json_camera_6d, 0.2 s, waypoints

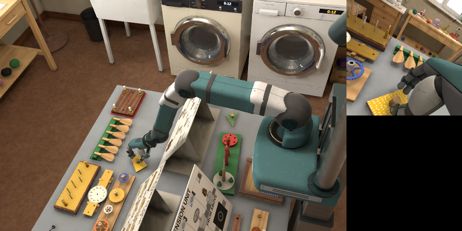R -168 195 1661, -5 74 67, -84 -39 38, 30, tips 15 24 124, 23 69 125, 7 69 125. Base. Camera 2218, -10 -64 -76
{"arm": {"position": [-0.168, 0.195, 1.661], "rotation": [-0.539, 0.545, -0.642, -0.841, -0.389, 0.375], "gripper": 0.030, "thumb": [0.015, 0.024, 0.124], "index": [0.023, 0.069, 0.125], "middle": [0.007, 0.069, 0.125]}, "base": [0.000, 0.000, 0.000]}

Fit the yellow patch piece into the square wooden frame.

{"arm": {"position": [-0.167, 0.205, 1.672], "rotation": [-0.548, 0.533, -0.645, -0.835, -0.395, 0.383], "gripper": 0.024, "thumb": [0.015, 0.028, 0.124], "index": [0.023, 0.066, 0.125], "middle": [0.007, 0.067, 0.125]}, "base": [0.000, 0.000, -0.001]}
